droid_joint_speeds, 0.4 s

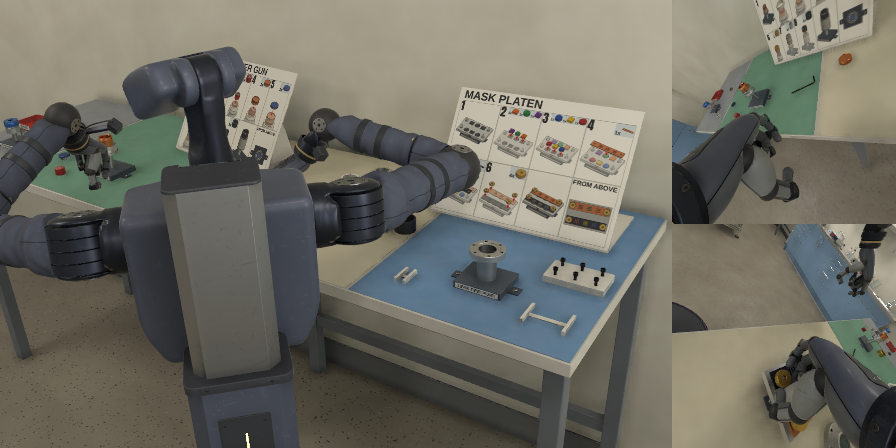R joints 78 54 -72 110 105 -69 -32, 467 -141 55, 1 -1 -100, 9 100 -1, 22, tips 17 21 106, 17 72 107, 6 43 74, -10 40 66, -22 39 60. L joints 73 52 -52 99 64 -84 29, 601 270 121, 0 0 -100, -99 17 0, 26, tips 16 -18 107, 16 -76 108, 6 -43 74, -10 -40 66, -21 -39 59. Torso joints 553. Base. Camera -1040 -26 785, 88 -13 -45, -18 -98 -5

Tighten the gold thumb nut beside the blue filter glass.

[-0.01, 0.01, 0.01, 0.00, 0.02, 0.01, -0.02, 0.85, 0.000, 0.013, -0.001, 0.000, -0.013, 0.000, 0.000, 0.000, 0.000, 0.000, 0.000, 0.000, 0.000, 0.000, 0.000, 0.00, 0.00, 0.00, 0.00, 0.00, 0.00, 0.00, 0.72, 0.000, 0.000, 0.000, 0.000, 0.000, 0.000, 0.000, 0.000, 0.000, 0.000, 0.000, 0.000, 0.000, 0.000, 0.000, 0.000, 0.000, 0.000, 0.000]
